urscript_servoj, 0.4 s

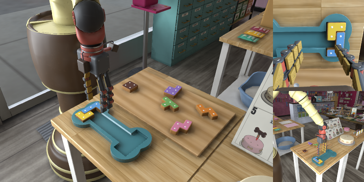R joints 50 21 32 90 0 37 63, 397 -436 99, 0 0 -100, -92 38 0, 72. Torso joints 260. Camera 713 -966 569, -26 77 -58, 94 33 1
servoj([0.8697, 0.3618, 0.5587, 1.5716, -0.0075, 0.6448, 1.0987])
rq_move(116)
set_torso([0.260])

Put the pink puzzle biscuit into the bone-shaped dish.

servoj([0.7801, 0.4255, 0.5207, 1.4838, 0.0051, 0.7053, 1.1459])
